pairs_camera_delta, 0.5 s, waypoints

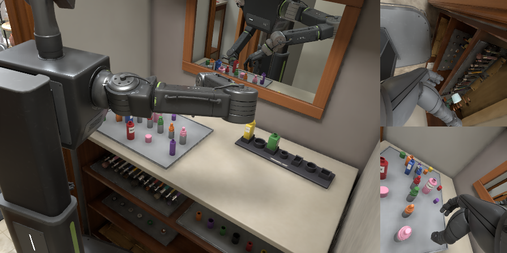R 1 -63 1286, -7 83 56, -39 -53 75, 45, tips 13 11 105, 20 68 106, 5 68 105, -8 34 55, -18 33 50. L -495 198 1266, 92 -33 22, -18 -83 -52, 81, tips 13 10 103, 18 -89 104, 3 -90 105, -11 -90 102, -24 -88 86. Base. Camera 1621, 8 -83 -56

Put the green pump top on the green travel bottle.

R: position x=-118 y=+1 z=+25 rotation rx=+0.2 ry=-0.4 rz=+0.3 grip=-1 thumb thumb_x=-1 thumb_y=-1 thumb_z=+0 index index_x=+0 index_y=+0 index_z=+0 middle middle_x=+0 middle_y=+0 middle_z=+0 ring ring_x=+0 ring_y=+0 ring_z=+0 little little_x=+0 little_y=+0 little_z=-2 | L: position x=+0 y=+0 z=+1 rotation rx=-0.1 ry=+0.1 rz=-0.1 index index_x=+0 index_y=+0 index_z=+0 | base forward=+0 left=+0 turn_left=+0.0
